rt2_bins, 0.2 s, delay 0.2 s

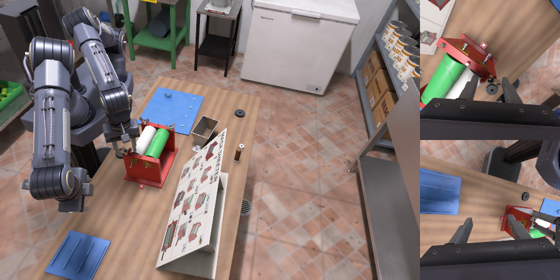R 355 -492 205, -15 40 -91, -31 85 42, 72. L 359 -267 161, 0 0 -100, -81 -58 0, 49. Base. Camera 766 -819 933, -13 67 -73, 96 27 8

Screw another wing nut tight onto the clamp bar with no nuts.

0 128 128 128 128 128 128 87 128 128 128 128 128 128 184 128 128 128
